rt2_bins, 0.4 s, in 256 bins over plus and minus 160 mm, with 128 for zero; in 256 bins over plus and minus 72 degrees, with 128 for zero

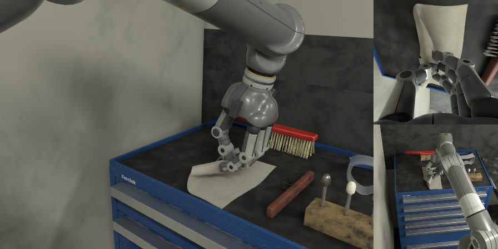R 198 -720 1014, 26 0 -97, -97 -1 -26, 0, tips 0 -10 176, 30 2 176, 0 14 180, -30 1 176. Camera -162 -140 1321, 61 -72 -32, -76 -65 1

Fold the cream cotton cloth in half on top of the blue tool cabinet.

0 128 128 119 128 133 128 255 128 128 128 128 128 128 128 128 128 128 128 128
